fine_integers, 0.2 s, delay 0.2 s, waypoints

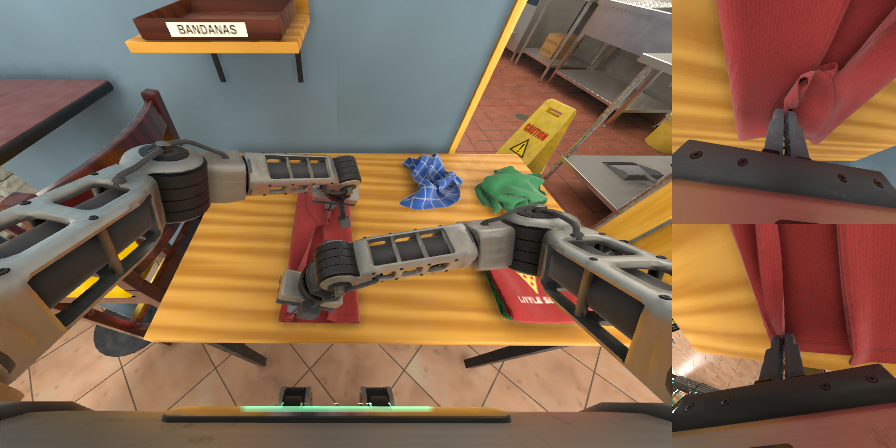R 272 88 29, 0 42 -91, 0 -91 -42, 5. L 566 19 32, 42 17 -89, -4 99 17, 4. Base. Head 0 52. Camera 115 0 515, 62 0 -79, 0 -100 0
27158,8824,2908,-27041,56,-49,459,56571,1895,3241,24,26951,2362,392,0,0,0,16,9062

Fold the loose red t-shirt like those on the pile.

27152,8412,2902,-27040,52,-44,633,56589,1727,3111,27,26952,2355,537,-1,-1,-3,24,9065
